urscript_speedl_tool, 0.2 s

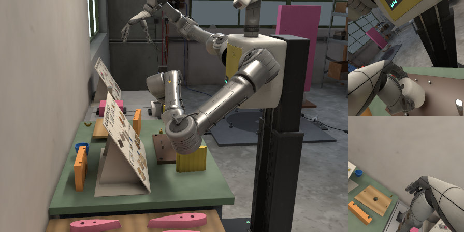R -182 203 1816, 0 100 0, -99 0 -13, 104, tips 9 -10 133, 25 112 135, 7 113 135, -11 113 131. L 16 534 1491, 1 100 1, -61 1 -79, 51, tips 13 -16 134, 26 -84 135, 7 -84 135, -11 -47 60. Base. Camera 1448, 0 31 95, 100 -1 0

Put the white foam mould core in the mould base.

speedl(in_tool([0.000, 0.000, 0.000, 0.00, 0.00, 0.00]), a=5) # right
rq_move(0) # right
set_thumb([0.000, 0.000, 0.000]) # right
set_index([0.000, 0.000, 0.000]) # right
set_middle([0.000, 0.000, 0.000]) # right
set_ring([0.000, 0.000, 0.000]) # right
speedl(in_tool([0.006, 0.001, 0.061, 0.00, 0.00, 0.00]), a=5) # left
rq_move(165) # left
set_thumb([0.000, 0.000, 0.000]) # left
set_index([0.000, 0.000, 0.000]) # left
set_middle([0.000, 0.000, 0.000]) # left
set_ring([0.000, 0.000, 0.000]) # left
set_base([0.000, 0.000, 0.00])
